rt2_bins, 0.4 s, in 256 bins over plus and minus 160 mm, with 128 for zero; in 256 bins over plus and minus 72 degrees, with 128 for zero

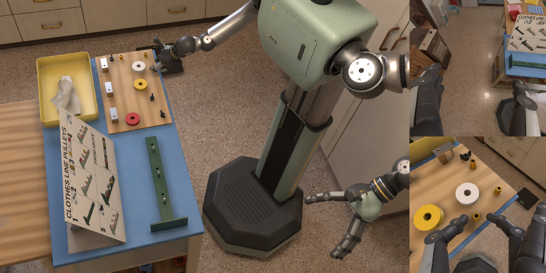R 280 -543 51, 33 -55 -77, -83 -56 5, 32, tips 0 -26 145, 23 103 129, 0 24 146, -23 102 129. L 391 474 468, 72 -15 -68, -27 -96 -7, 126, tips 0 76 145, 23 -74 147, 0 -74 147, -23 -74 147. Base. Camera 912 602 1431, -36 -43 -83, -82 56 7

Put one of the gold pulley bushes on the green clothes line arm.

0 130 125 112 128 128 128 204 128 131 128 128 128 128 128 124 128 128 128 128 128 128 128 128 128 128 0 128 128 128 128 128 128 128 128 128 128 128 128 128 128 128
